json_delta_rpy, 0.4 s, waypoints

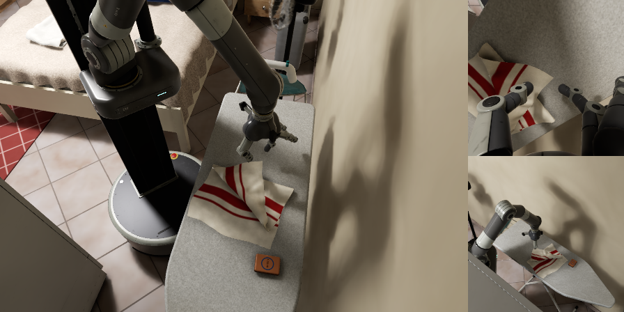R 462 280 951, 0 0 -100, 0 100 0, 48, tips 0 -37 176, 30 125 157, 0 35 178, -30 125 157. Camera 934 -117 1763, -50 32 -81, 54 84 0

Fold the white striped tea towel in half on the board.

{"arm": {"position": {"x": -0.1, "y": -1.1, "z": -9.1}, "rotation": {"roll": 0.1, "pitch": 0.2, "yaw": 0.2}, "grip": 0.35, "thumb": {"thumb_x": 0.0, "thumb_y": -3.0, "thumb_z": 0.0}, "index": {"index_x": 0.0, "index_y": 0.1, "index_z": 0.6}, "middle": {"middle_x": 0.0, "middle_y": 3.0, "middle_z": 0.0}, "ring": {"ring_x": 0.0, "ring_y": -0.2, "ring_z": 0.3}}}
